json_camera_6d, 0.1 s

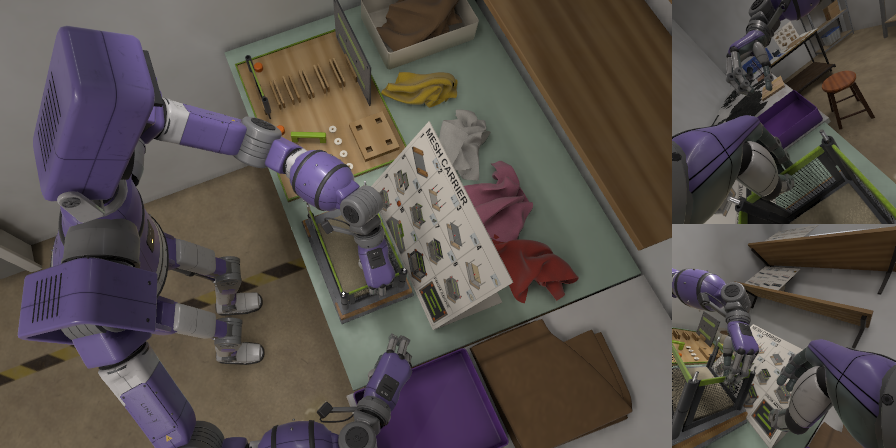R 110 264 1155, 14 -21 97, 52 -81 -26, 34, tips 15 23 124, 24 71 125, 6 71 125, -10 40 66. L 86 139 1284, 7 42 90, -31 -85 42, 3, tips 14 -37 124, 22 -55 125, 6 -55 125, -10 -44 55. Base. Camera 1414, -5 -35 -94
{"right": {"position": [0.110, 0.264, 1.155], "rotation": [-0.841, -0.541, 0.004, 0.522, -0.813, -0.257], "gripper": 0.034, "thumb": [0.015, 0.023, 0.124], "index": [0.024, 0.071, 0.125], "middle": [0.006, 0.071, 0.125], "ring": [-0.010, 0.040, 0.066]}, "left": {"position": [0.086, 0.139, 1.284], "rotation": [-0.947, 0.314, -0.068, -0.312, -0.850, 0.423], "gripper": 0.003, "thumb": [0.014, -0.037, 0.124], "index": [0.022, -0.055, 0.125], "middle": [0.006, -0.055, 0.125], "ring": [-0.010, -0.044, 0.055]}, "base": [0.000, 0.000, 0.000]}

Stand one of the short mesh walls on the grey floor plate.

{"right": {"position": [0.110, 0.264, 1.155], "rotation": [-0.841, -0.541, 0.004, 0.522, -0.813, -0.257], "gripper": 0.034, "thumb": [0.015, 0.022, 0.124], "index": [0.024, 0.071, 0.125], "middle": [0.006, 0.071, 0.125], "ring": [-0.010, 0.040, 0.066]}, "left": {"position": [0.086, 0.136, 1.278], "rotation": [-0.947, 0.314, -0.068, -0.312, -0.851, 0.423], "gripper": 0.010, "thumb": [0.014, -0.032, 0.124], "index": [0.022, -0.061, 0.125], "middle": [0.006, -0.062, 0.125], "ring": [-0.010, -0.043, 0.057]}, "base": [0.000, 0.000, 0.000]}
